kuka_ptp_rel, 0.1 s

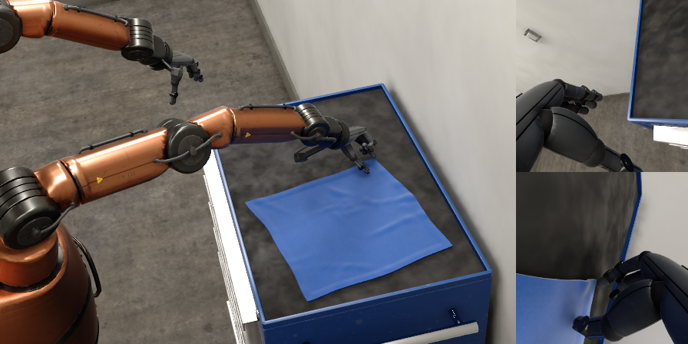R joints 19 82 -37 25 27 19 -61, 706 -501 979, 11 -58 -81, 97 23 -3, 28, tips 12 11 105, 13 68 106, 5 37 62, -9 34 56. L joints -44 57 -22 79 -38 28 60, 586 -101 1135, 0 0 -100, -100 0 0, 81, tips 13 10 103, 18 -89 104, 3 -89 105, -11 -90 102. Torso joints 270. Camera -613 -1213 2238, 60 47 -65, 55 -83 -10

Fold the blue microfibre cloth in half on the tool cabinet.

R: GRIP(28.5)
